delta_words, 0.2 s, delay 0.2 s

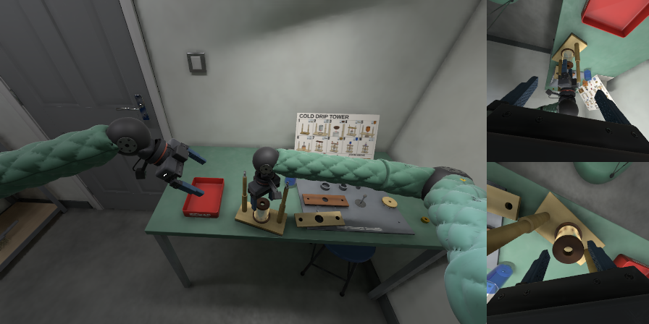R 75 578 453, 1 100 1, -83 1 -56, 73. L -127 385 400, 64 75 17, -9 -15 99, 109. Base. Camera 688, 0 64 77, 100 0 0

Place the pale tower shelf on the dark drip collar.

R right 1 up 58 near 2 tipleft 1 L near 1 tipaway 0 B500500500
